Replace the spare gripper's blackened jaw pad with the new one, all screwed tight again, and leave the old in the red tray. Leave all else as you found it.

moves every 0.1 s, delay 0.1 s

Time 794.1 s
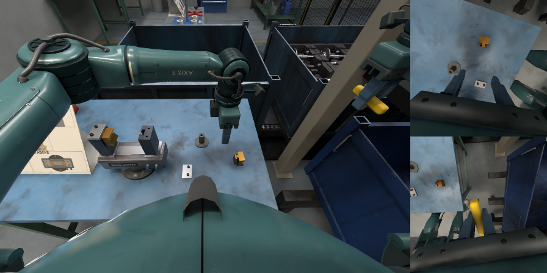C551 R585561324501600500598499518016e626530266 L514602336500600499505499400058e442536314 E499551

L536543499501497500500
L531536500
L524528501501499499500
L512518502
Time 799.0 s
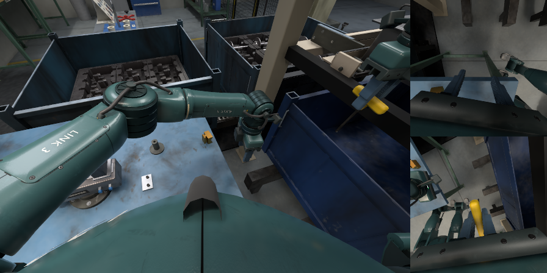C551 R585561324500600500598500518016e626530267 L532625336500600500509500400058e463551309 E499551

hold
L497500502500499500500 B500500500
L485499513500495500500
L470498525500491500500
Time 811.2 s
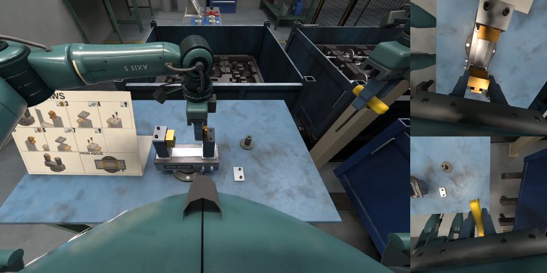C551 R585561324501600500598500518016e626530266 L492593331500600500500500600040e420535312 E499551

hold
hold
L500506500
L500513500
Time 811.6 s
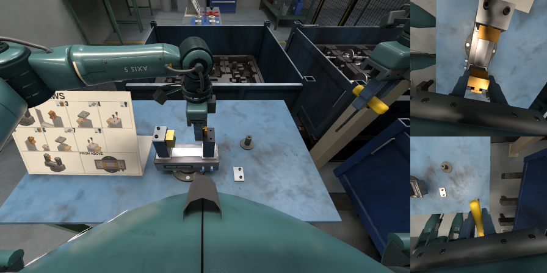C551 R585561324501600500598500518016e626530266 L492594331500600500500500600040e420536312 E499551

L500515499
L501512499
L501508499
L501506500
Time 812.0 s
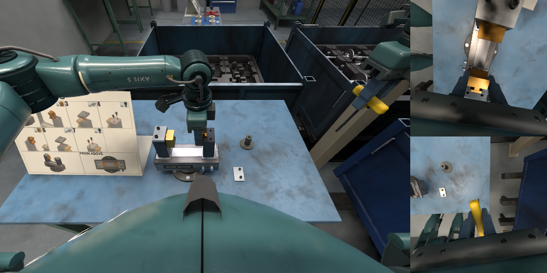C551 R585561324501600500598500518016e626530265 L492599331500600500500500600040e420539312 E499551

L501504500
L501503500
hold
hold
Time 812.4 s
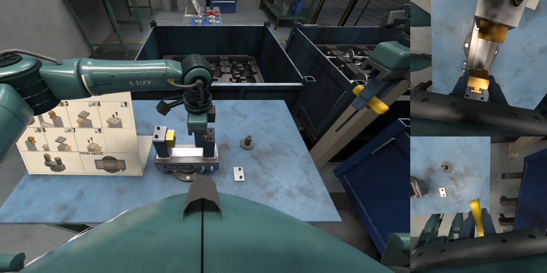C551 R585561324501600500598499518016e626530266 L492601331500600500500500600040e420540312 E499551

L501501500500500500516
hold
hold
L500500500
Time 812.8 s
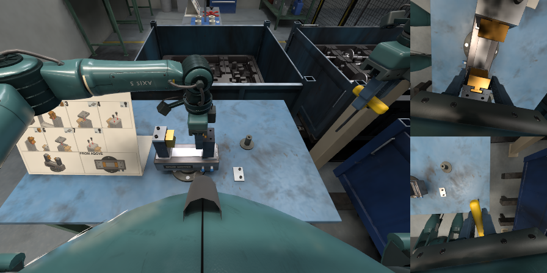C551 R585561324500600500598500518016e626530266 L493601331500600500500500600056e420540312 E499551

L500490499
L501474498
L509464496500500500512
L525464492
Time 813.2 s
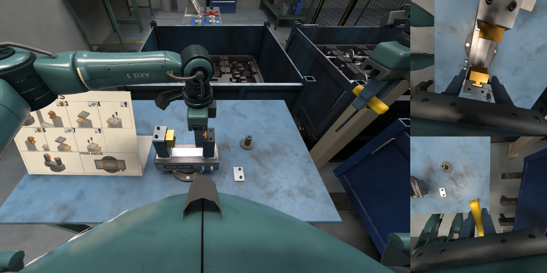C551 R585561324501600500598500518016e626530265 L493594331500600500500500600056e420538312 E499551

L539475488
L548488486
L553499486
L554504487
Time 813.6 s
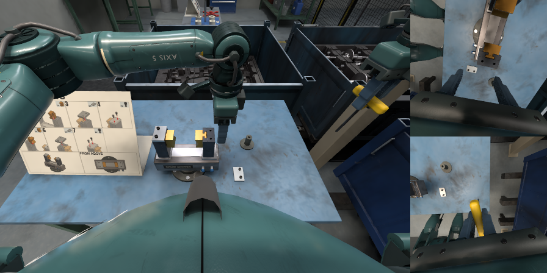C551 R585561324501600500598499518016e626530266 L510585325500600500500500600068e433532314 E499551

L545517489
L531537492
L516552496
L506557499
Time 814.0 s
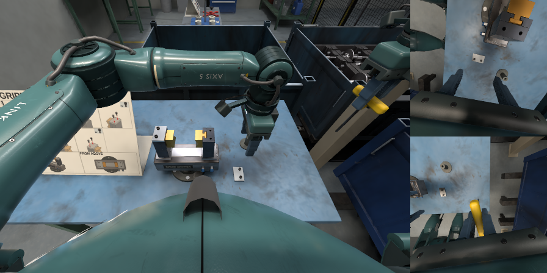C551 R585561324501600500598500518016e626530266 L528599321500600500500500600068e453539313 E499551

L501558500
L499559500
L498555500
L499546501
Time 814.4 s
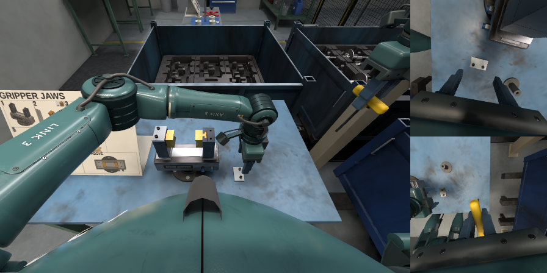C551 R585561324501600500598500518016e626530266 L528621321500600500500500600068e455549312 E499551

L500532501
L500516500
L500506500
L500502500
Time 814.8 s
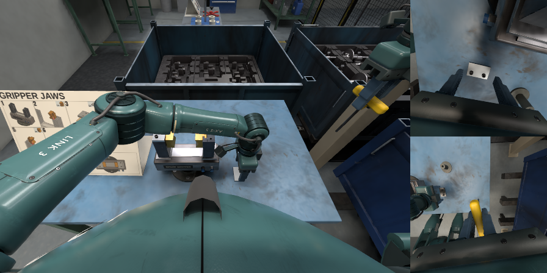C551 R585561324501600500598500518016e626530266 L528633321500600500500500600068e457557310 E499551

L500501500
hold
hold
L499508499500501500500
L499516499
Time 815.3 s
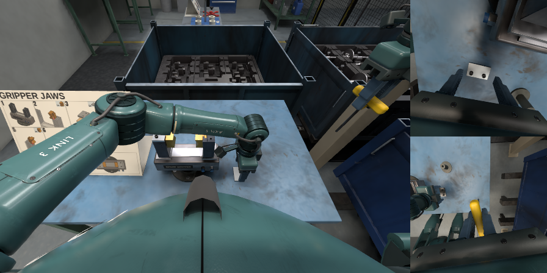C551 R585561324501600500598500518016e626530266 L528634321500600500500500600068e457557310 E499551

L500519499500501500500
L500516500
L500509500
hold
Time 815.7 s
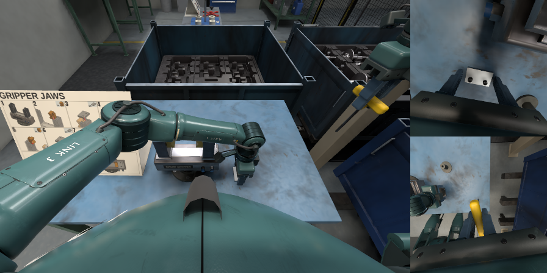C551 R585561324501600500598500518016e626530266 L528641321500600500502500600068e458561308 E499551

hold
L500500500500500500460
L500500500500500500460
L500500500500500500460
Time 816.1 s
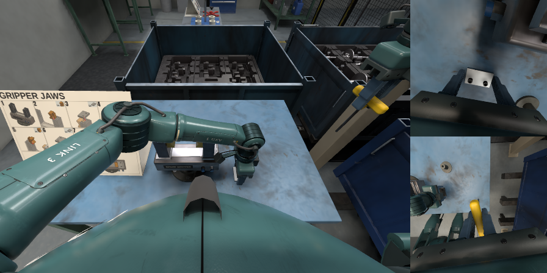C551 R585561324501600500598500518016e626530266 L528641321500600500502500600057e458561308 E499551

L500500500500500500490
L500500500500500500490
L500500500500500500490
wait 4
L500487499
L500472499
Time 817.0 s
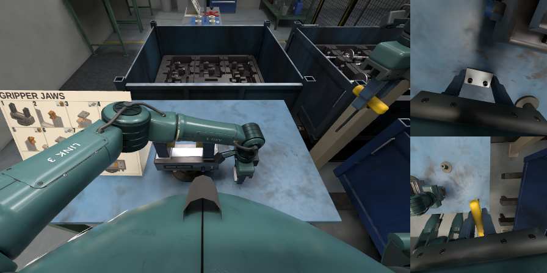C551 R585561324501600500598500518016e626530266 L528641321500600500502500600056e458561308 E499551

L500458500
L499450501
L500446502
L501444501
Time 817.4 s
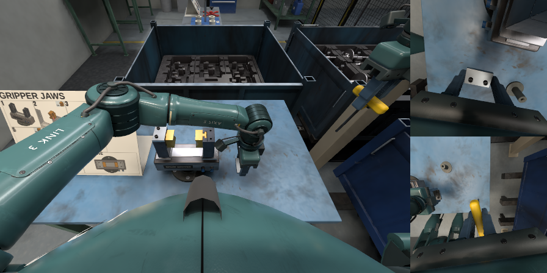C551 R585561324500600500598500518016e626530265 L527622321501600500502500600056e455552311 E499551

L501443500500499500500
L499444500
L492447502
L483453505
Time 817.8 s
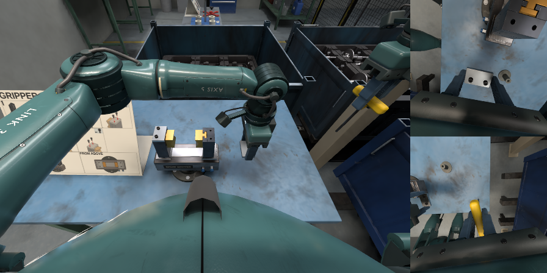C551 R585561324500600500598500518016e626530266 L527598321501600500501500600056e453540313 E499551

L467469510
L454486515
L450496518
L454500518
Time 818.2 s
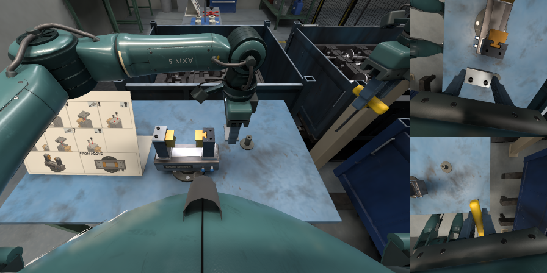C551 R585561324500600500598500518016e626530265 L512587326501600500501500600056e440532314 E499551

L467508513
L480514507
L492512503
L499507501
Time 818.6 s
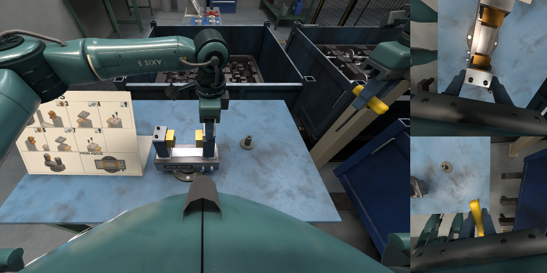C551 R585561324501600500598500518016e626530265 L499591331501600500501500600056e426535313 E499551

L502504500
L501503500
hold
hold
